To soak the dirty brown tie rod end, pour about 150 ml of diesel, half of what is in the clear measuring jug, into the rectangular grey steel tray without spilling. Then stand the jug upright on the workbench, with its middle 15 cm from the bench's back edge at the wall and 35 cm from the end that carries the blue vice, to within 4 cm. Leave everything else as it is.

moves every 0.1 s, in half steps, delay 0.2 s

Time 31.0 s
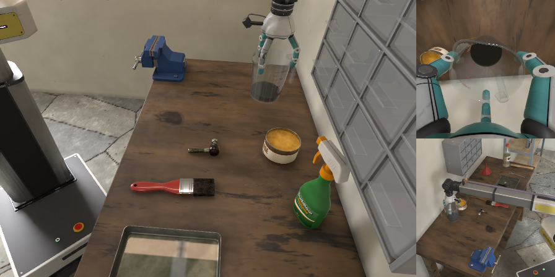C544 R557599449502600501562498578110t500439647i555534647m446533647e532538448

R512498510
hold
Rt501522499m540485495
hold
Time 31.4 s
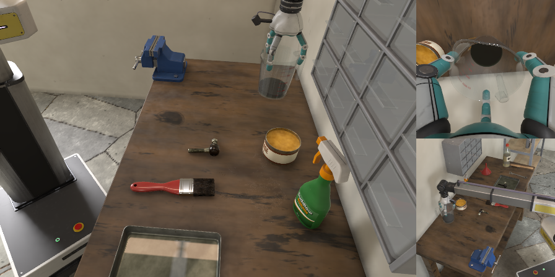C544 R562599453502600501562498578110t500439647i555534647m446533647e536538451

hold
hold
R498504499e501506498
R498516499e501518498
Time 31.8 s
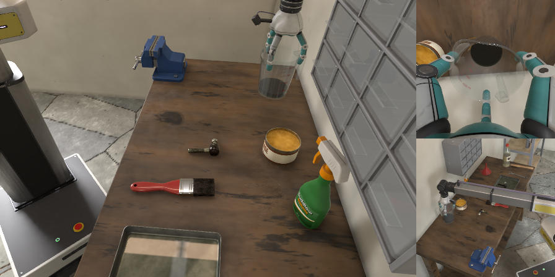C544 R562599453502600501562497578110t500439647i555534647m446534647e536538451

R500532500e501532498
R500546500e503542499
R500556500e502546501
R498556499e502546501
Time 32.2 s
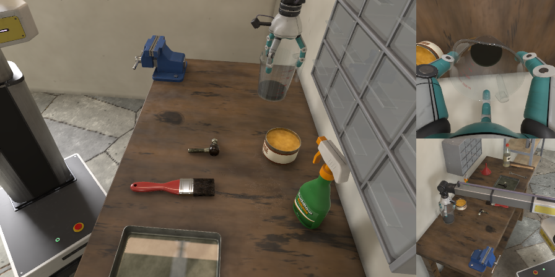C544 R562604453502600501562497578110t500439647i555534647m446534647e536544451

R498556499e500544500
R500554500e500544500
R500544500t501521499e500544500
R500526500e500530500
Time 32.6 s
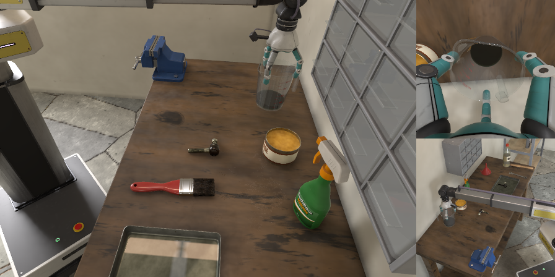C544 R562614453502600501562498578110t500439647i555534647m446534647e536554451

Re500510500
R498500499t500524498i463475495m536476495
hold
hold
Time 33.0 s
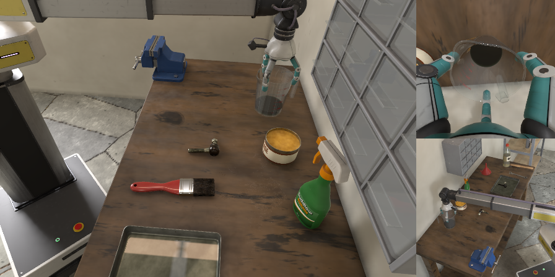C544 R562619453502600502562497578110t500440647i555535647m446534647e536557450

R498502499t500522499i467479496m534480496
Rt500510501i485491501m516491501
Rt500501500i500501500m500501500
Rt500499500i501500500
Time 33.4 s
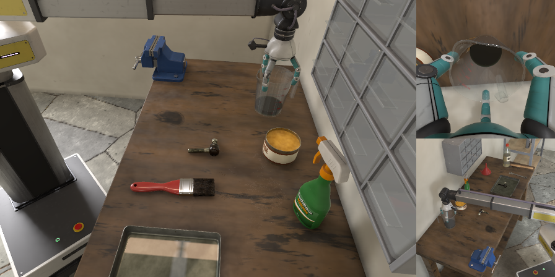C544 R562619453502600502562497578110t500439647i555534647m445532647e536557451

R500502500i501500500m500500501
Rt500499500
Rt500498500i501500500m499500500
Rt500493500i505502501m496502500
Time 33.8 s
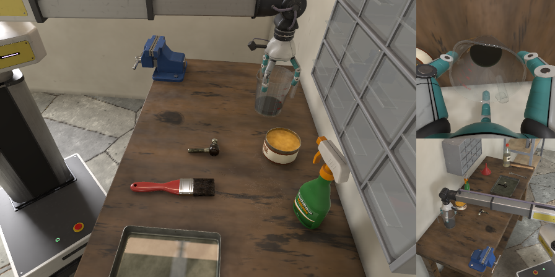C544 R562619453502600502562497578114t500438647i557535646m443534647e536557451

Rt500489500i510504501m491504500
Rt500487500i511505500m489505500
Rt500489500i509504500m490505500
Rt500492500
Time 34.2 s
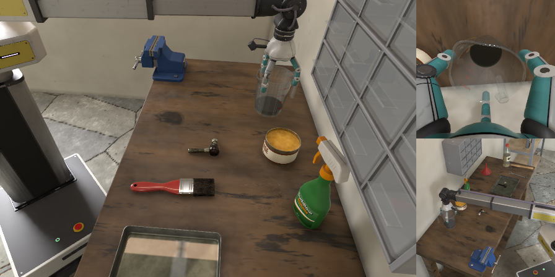C544 R562619453502600501562497578130t500429647i564538647m437537647e536557451

Rt500495500
hold
hold
hold
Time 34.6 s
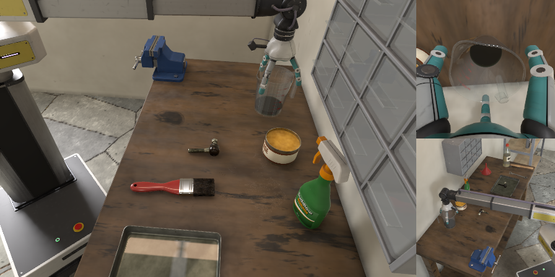C544 R562619453502600501562497578142t500418647i571542647m429541647e536557451

hold
R498494499
R498482499e501482498
R500466500e501468498
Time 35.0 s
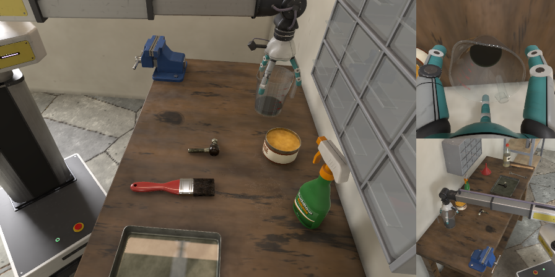C544 R562619453502600501562497578142t500418647i571542647m429541647e535557451

R500452500e503458499
R500442500e501454498
R500442500e501454498
R500442500e501456498
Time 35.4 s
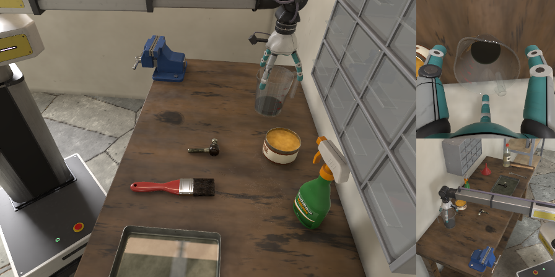C544 R562611453502600502562497578142t500418647i571542647m429541647e535549451

R500440500e501456498
R500442500e501456498
R500446500e501456498
R498454499e503456499
